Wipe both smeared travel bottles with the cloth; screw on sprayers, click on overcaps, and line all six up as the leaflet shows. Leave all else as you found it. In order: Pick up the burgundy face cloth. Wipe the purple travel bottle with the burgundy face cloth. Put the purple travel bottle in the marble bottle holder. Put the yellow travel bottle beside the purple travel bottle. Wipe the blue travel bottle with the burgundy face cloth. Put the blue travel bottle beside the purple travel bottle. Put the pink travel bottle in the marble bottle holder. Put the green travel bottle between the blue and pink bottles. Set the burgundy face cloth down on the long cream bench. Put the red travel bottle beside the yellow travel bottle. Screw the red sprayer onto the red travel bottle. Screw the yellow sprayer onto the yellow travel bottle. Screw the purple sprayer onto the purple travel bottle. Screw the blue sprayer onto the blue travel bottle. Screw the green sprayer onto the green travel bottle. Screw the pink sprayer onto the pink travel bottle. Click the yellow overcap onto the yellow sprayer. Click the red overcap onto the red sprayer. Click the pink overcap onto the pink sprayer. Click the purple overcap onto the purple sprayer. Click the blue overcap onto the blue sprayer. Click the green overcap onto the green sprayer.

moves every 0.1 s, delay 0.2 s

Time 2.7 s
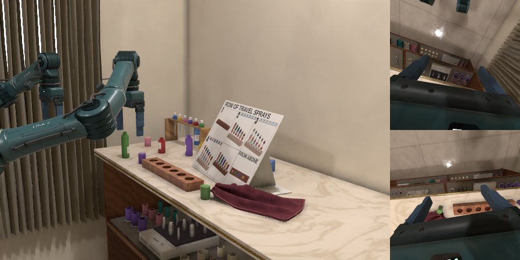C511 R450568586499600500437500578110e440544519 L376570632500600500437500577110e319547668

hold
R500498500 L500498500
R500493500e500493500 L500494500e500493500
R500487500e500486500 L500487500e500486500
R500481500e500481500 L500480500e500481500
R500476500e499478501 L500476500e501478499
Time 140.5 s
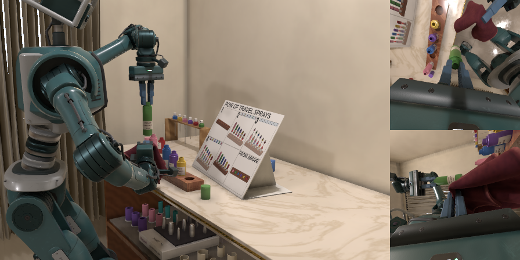C511 R462579597494474596498597526005e449558479 L460551625499600501417500444015e442493698

hold
R499495510
R498491522
R498489532
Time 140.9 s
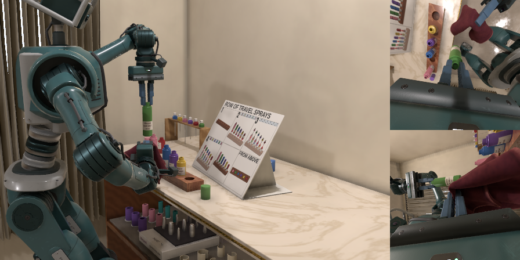C511 R462579597494474596498597526005e449558479 L460551623500600500415500448015e444493697

R498490536e514518521
R498492533
R498495526 L500500500500498500500
R499493515 L500505500500489500500
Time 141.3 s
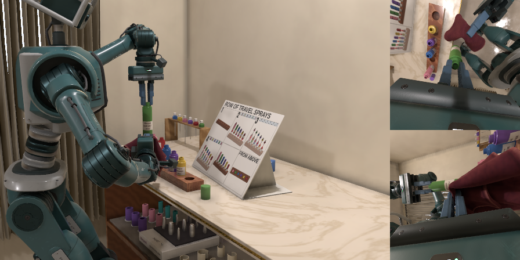C511 R461575609493474596498596526005e453564486 L460551623500600500415500447015e444493697

R500487505 L500512499500479500500
R500478500 L500521498499474500500
R499474500 L500526498499472500500e503502498
R499481500 L500519499499472500500e501498497
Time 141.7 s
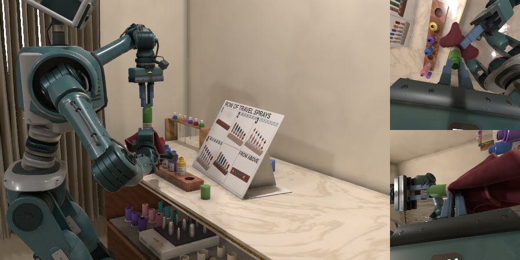C511 R460572616494474596498597526005e456568491 L460554623500600501424501435015e444493696

R500494500 L500505499499473500500e498494498
R500511500 L500487499499473500500e493489500
R500524501 L500476499500472500500e490484499
R500525501 L500475499500472500500e490483498
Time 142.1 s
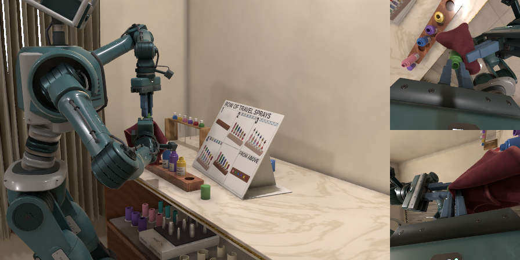C511 R460565616494474596498597526005e456566489 L460561623500600501455501411015e445492695

R500517501 L500483499499473500500e492486498
R500503501 L501496499499473500500e495491498
R499491500 L501509499499472501500e498495497
R500479500 L500521499499472501500
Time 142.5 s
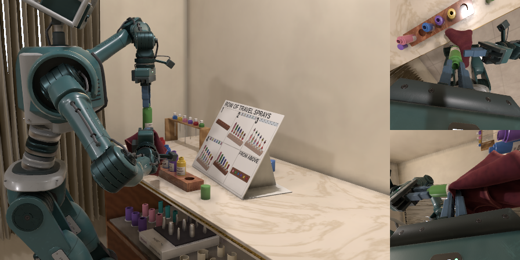C511 R460573616493474596498596526005e455568491 L460552623501600501494501400015e441486694

R500473500 L500526499499473500500
R500480501 L500519499499473500500
R500495501 L500504499499473500500e498494496
R500511500 L500487499500472500500e491486497
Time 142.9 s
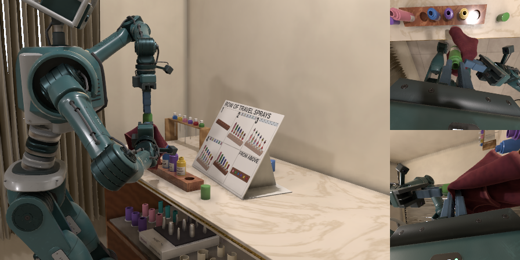C511 R460566616493474596498597526005e456566489 L460559623500600501534501406015e442485693

R499524500 L501476499500473500500e487483498
R500525501 L501475499499473500500e487484499
R500517501 L501482500499473500500e489486499
R500504501 L500496500499472500500e493491497
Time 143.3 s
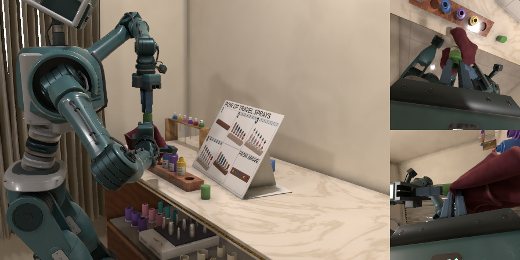C511 R460569616493474596498596526005e456567490 L460556623500600501568501426015e439481691

R499492501 L500508499499472501500e497495496
R500479500 L501520499499473501500e502497494
R500473500 L501526499499473500500
R500481501 L500519500499473500500
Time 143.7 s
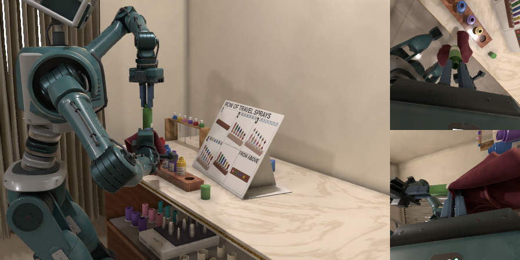C511 R460572616494474596498597526005e455568490 L460554623499600501591501459015e436476690

R500494501 L500505500499473500500
R500511500 L500487500500472500500e488487496
R500524500 L500476500500472500500e483483496
R500525500 L500475499500473500500e483485497
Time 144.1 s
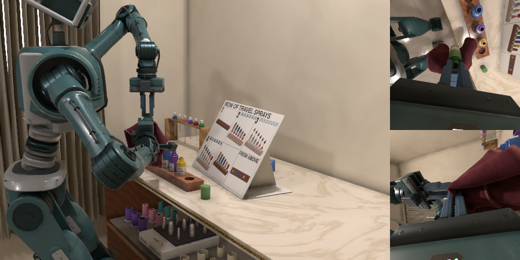C511 R460565616494474596498597526005e456566489 L460561623499600500600501497015e437475687

R499517501 L501483500499473500500e487488497
R500503501 L501497500499473501500e492491494
R500491500 L501509500499472501500
R500479500 L500521500499472500500
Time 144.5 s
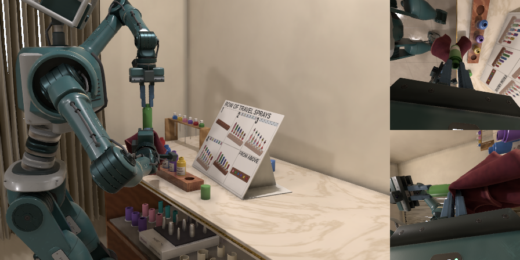C511 R460573616493474596498596526005e455569491 L460552623500600501593500537015e430469686

R500473500e505490496 L500526500499473500500
R500481501 L500518500500473500500
R500494500 L500505500500473500500e501498496
R500512500 L500488500499473500500e494499505
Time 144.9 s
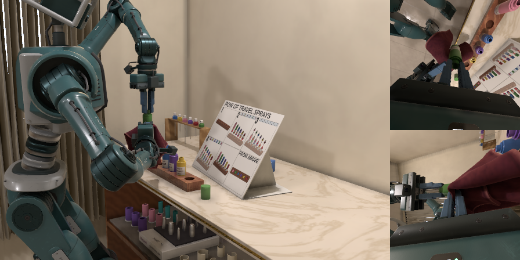C511 R460566616493474596498597526005e456566489 L461559623499600500571501570015e431467681

R500524501 L500476500499473500500e491499510
R500525501 L500475500500472500500e490498509
R499516500 L500483500500473501500e495500507
R500504500 L500496500499473501500e499502504
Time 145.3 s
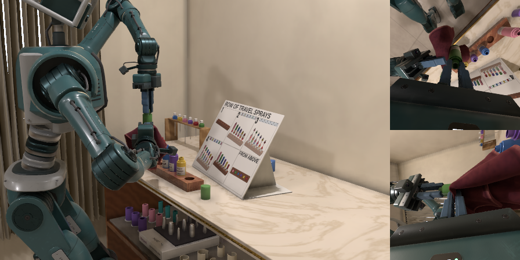C511 R460569616493474596498596526005e456567490 L461556623500600500538500592015e429466682

R500491501 L500509500499472500500e505504502
R500478501 L500521500499472500500
R500473500 L500526499499472500500
R500481500 L500519499499473500500
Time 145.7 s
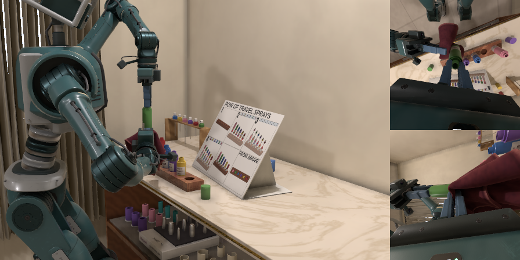C511 R460572616493474596498597526005e456568490 L461553623500600500499500600015e428466683

R500494500 L500505500499473500500e501500498
R500511501 L499488500499472500500e495500507
R500524501 L500476500499472500500e491500512
R500525501 L500475499499473500500e493502512
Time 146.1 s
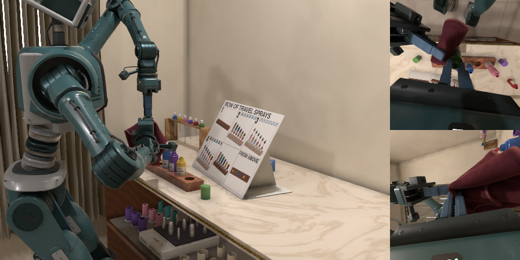C511 R460565616493474596498597526005e456565489 L460561623500600500460500592015e430466680

R499517501 L500482499499473501500e494500507
R499504501 L500496500499473500500e497499501
R500492500 L500508499499473500500e504502499
R500479500 L499521499499472500500e508503495
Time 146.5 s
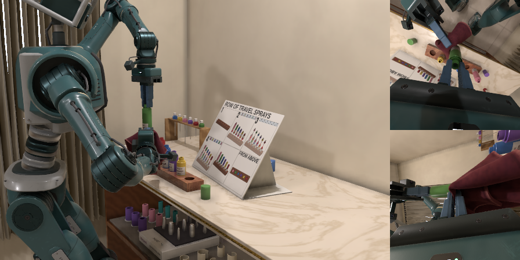C511 R460573616493474596498596526005e456568491 L460552624500600500427500569015e427465684

R500473501 L500527500499472500500e508499488
R499480501 L500519499499472500500e502495486
R500494500 L500504499499473500500e495492489
R500512500 L500487499499473500500e486489494
